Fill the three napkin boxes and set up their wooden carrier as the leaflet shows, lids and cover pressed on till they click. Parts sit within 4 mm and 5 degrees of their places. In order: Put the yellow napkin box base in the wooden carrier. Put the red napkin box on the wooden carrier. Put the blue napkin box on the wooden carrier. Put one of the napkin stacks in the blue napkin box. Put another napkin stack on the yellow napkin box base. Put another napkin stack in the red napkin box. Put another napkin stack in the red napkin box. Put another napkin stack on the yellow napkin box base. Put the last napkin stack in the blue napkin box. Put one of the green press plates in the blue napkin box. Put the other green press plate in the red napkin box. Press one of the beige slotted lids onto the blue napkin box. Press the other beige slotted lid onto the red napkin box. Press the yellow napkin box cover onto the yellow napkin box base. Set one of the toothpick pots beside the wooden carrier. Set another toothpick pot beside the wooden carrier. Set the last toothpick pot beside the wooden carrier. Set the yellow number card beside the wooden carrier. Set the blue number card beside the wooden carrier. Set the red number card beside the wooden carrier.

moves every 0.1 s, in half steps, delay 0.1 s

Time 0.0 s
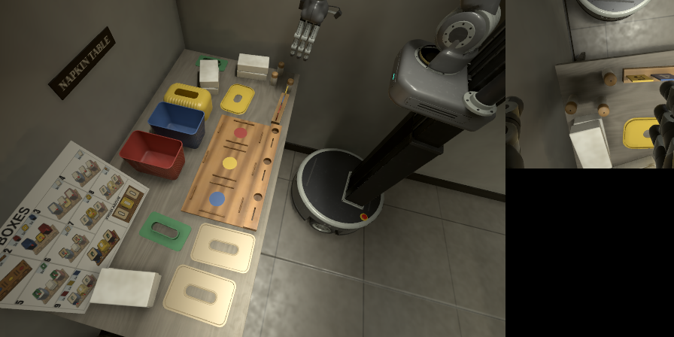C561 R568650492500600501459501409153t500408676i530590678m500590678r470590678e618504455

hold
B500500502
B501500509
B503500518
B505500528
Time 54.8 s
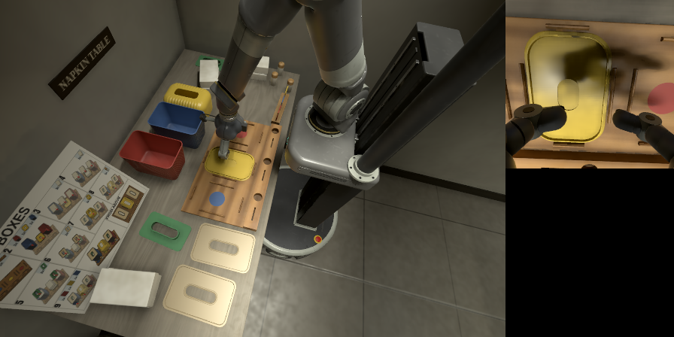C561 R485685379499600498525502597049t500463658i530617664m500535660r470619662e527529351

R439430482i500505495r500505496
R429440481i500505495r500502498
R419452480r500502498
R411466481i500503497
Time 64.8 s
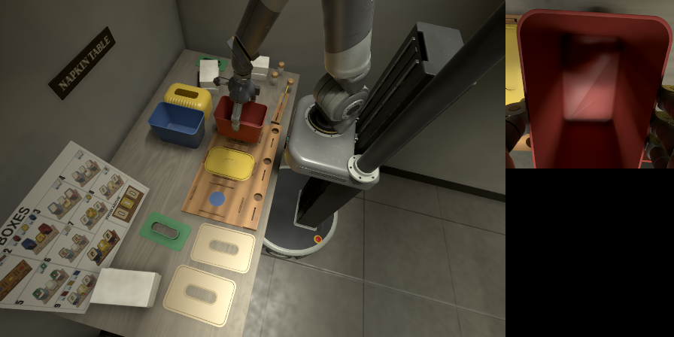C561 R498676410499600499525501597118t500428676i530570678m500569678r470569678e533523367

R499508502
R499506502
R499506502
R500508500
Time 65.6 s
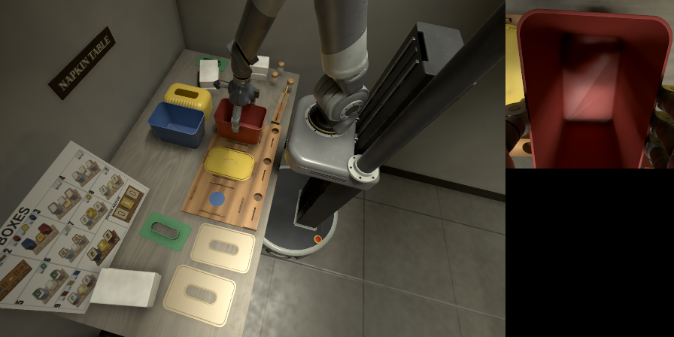C561 R497680411499600499525501597118t500428676i530570678m500569678r470569678e528525368

R500506500
R500506500
R500498500
hold
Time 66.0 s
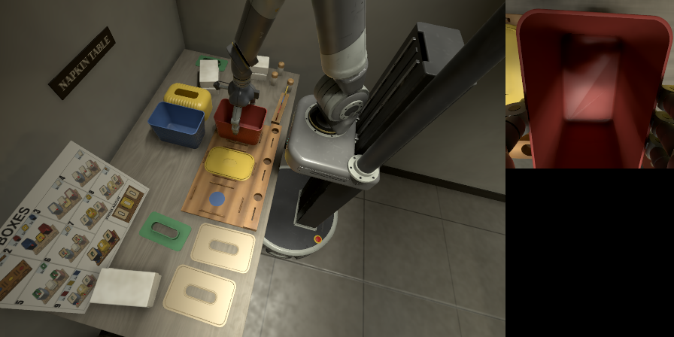C561 R497681411499600499525501597118t500428676i530570678m500569678r470569678e527525368

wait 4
R500500500t500509501i500494501m500492501r500493501
Rt500502500i500499500m500498500r500498500
Rt500499500i500501500m500501500r500501500
Rt500498500i500503500m500503500r500503500
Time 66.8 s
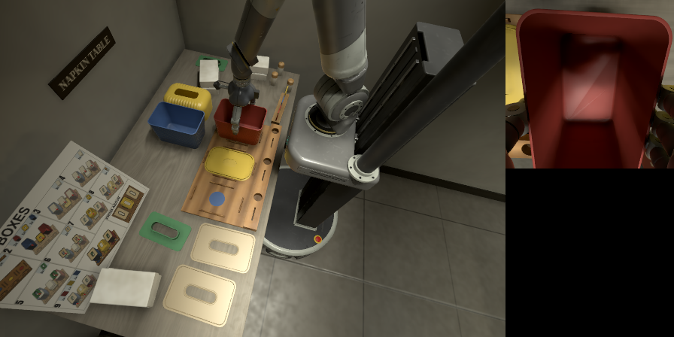C561 R497681411499600499525501597122t500426676i530571678m500571678r470571678e528525368

Rt500497500i500504500m500504500r500504500
Rt500495500i500505500m500506500r500506500
Rt500493500i500506500m500507500r500507500
Rt500495500m500505500
hold
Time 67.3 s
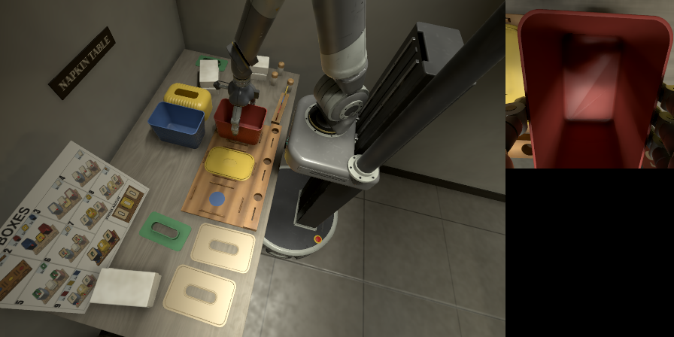C561 R497681411499600499525501597133t500421676i530576678m500577678r470577678e528525368

Ri500501500
hold
hold
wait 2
R500488500
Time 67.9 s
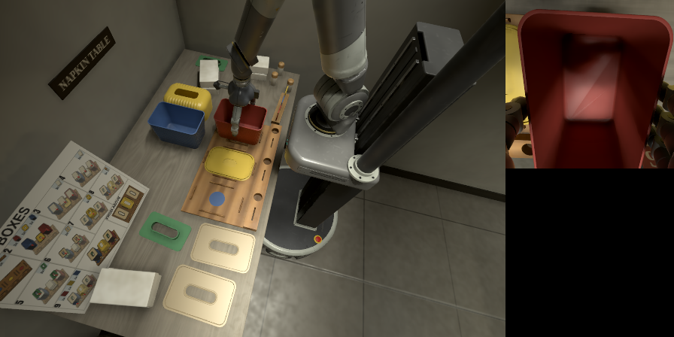C561 R497681411499600499525501597138t500418676i530579678m500579678r470579678e528525368

R501474498
R503458500
R497448500
R479442500
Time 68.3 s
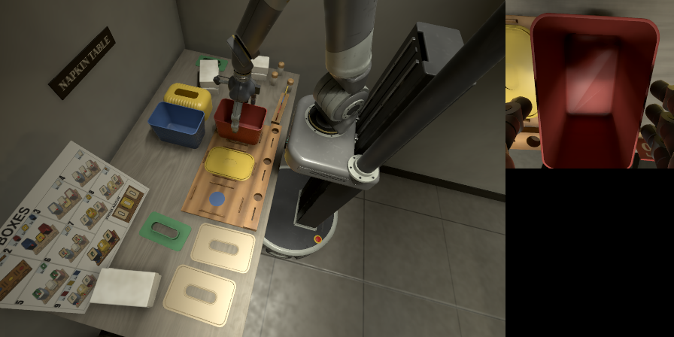C561 R498673411499600499525502597138t500418676i530579678m500579678r470579678e534522368

R457446497
R433468495
R417490495
R410502494
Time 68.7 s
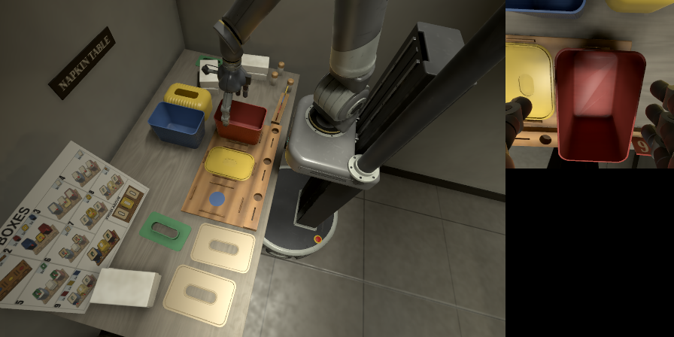C561 R484664410500600499525501597138t500418676i530579678m500579678r470579678e536522364

R412502492
R416502493
R414502492
R413502493
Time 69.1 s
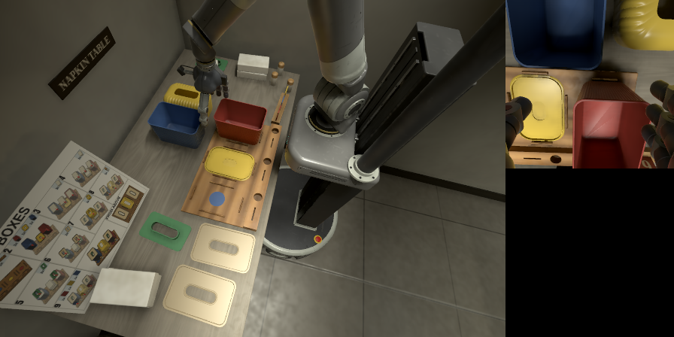C561 R465665408500600499525501597138t500418676i530579678m500579678r470579678e522529359

R415502495
R415502495
R414504492
R416508493
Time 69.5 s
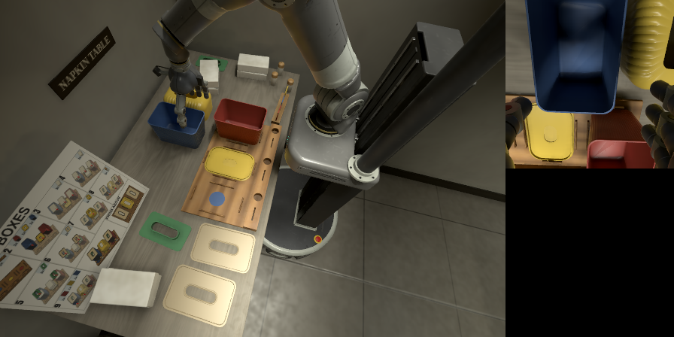C561 R446666406500600499525501597138t500418676i530579678m500579678r470579678e510538357

R420518494e447548491
R447540497
R477562499
R494562500
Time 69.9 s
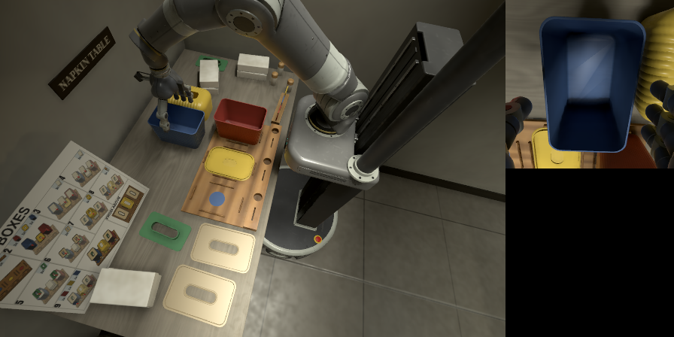C561 R434672405501600499525501597138t500418676i530579678m500579678r470579678e501546355

R502550501
R502536501
R502524501
R502512501
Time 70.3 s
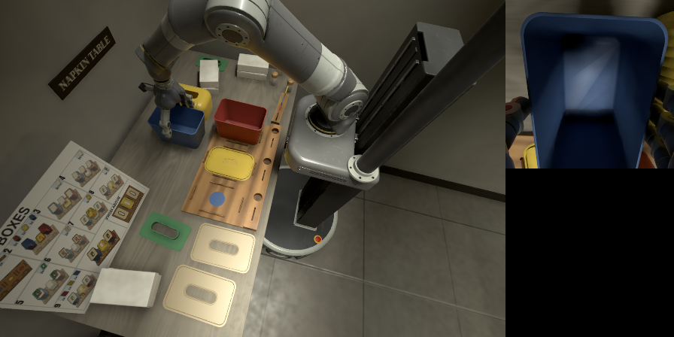C561 R433683405500600499525501597138t500418676i530579678m500579678r470579678e495552356

hold
hold
Rt500505500i500496500m500496500r500495500
Rt500506500m500495500
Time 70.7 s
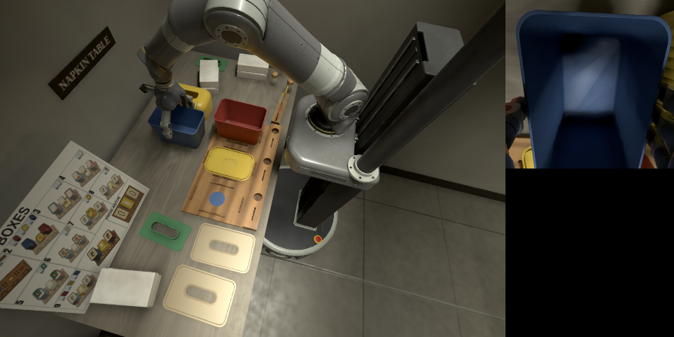C561 R433684405499600499525501597136t500419676i530578678m500578678r470578678e495552356

Ri500496500m500495500r500495500
Rt500503500i500496500m500495500r500494500
Ri500496500m500495500r500494500
Rt500502500i500496500m500495500r500494500
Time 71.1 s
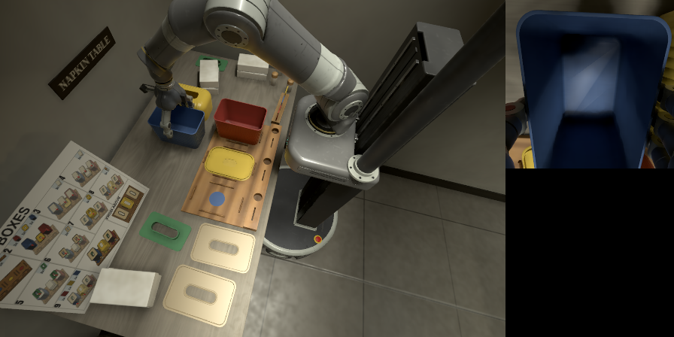C561 R433684405499600499525501597124t500425676i530572678m500571678r470571678e495552356

Rt500503500i500495500m500494500r500494500
Rt500499500i500495500m500494500r500499500
Ri500495500m500499500
Rt500504501i500499500m500498501r500497501
Rt500512502i500498501m500496501r500494501
Rt500518502i500495501m500492501r500491501
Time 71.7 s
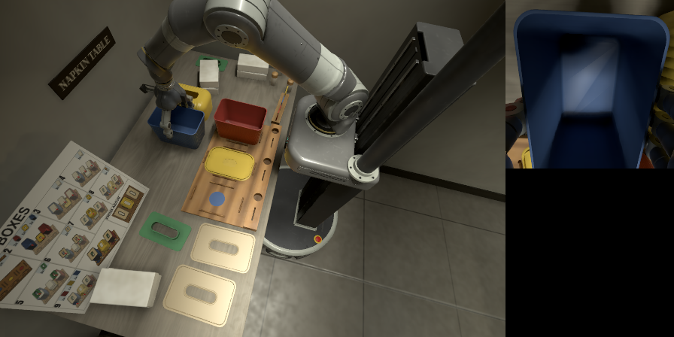C561 R433684405499600499525501597121t500425676i530569678m500569678r470569678e495552356

Rt500518502i500492501m500490501r500490501
Ri500491501m500489501r500489501
Ri500490501r500488501
R500498500
R500484500
R501468498
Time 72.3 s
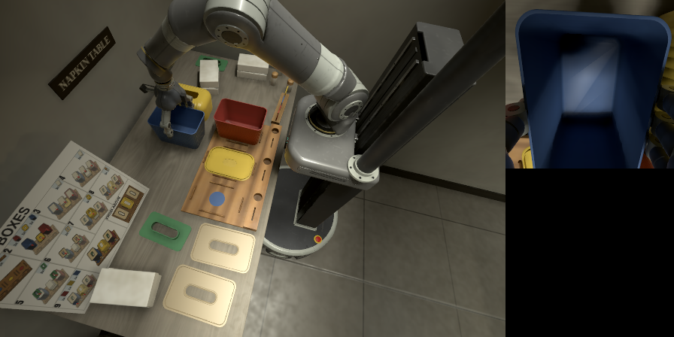C561 R433682405499600499525501597118t500427676i530569678m500569678r470569678e496551356

R502454486
R503450469
R506464441
R508484420
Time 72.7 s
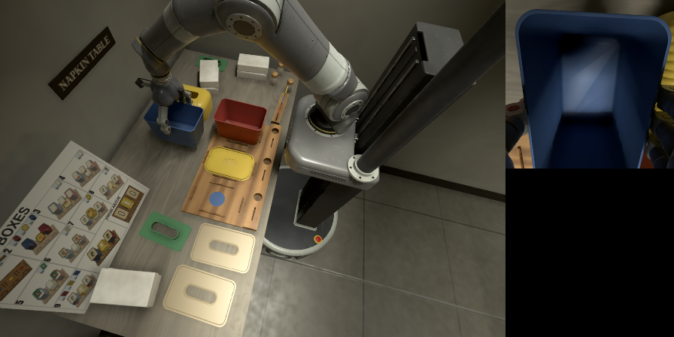C561 R434673400499600499525502597118t500427676i530569678m500569678r470569678e501547354

R509496410
R512498410
R519498414
R528498416
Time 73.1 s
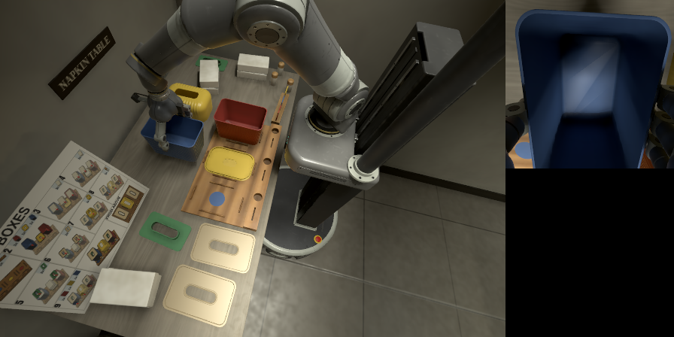C561 R437672378499600499525501597118t500427676i530569678m500569678r470569678e510543343

R534498418
R541498422500498497500
R549498426
R554500428e552482468
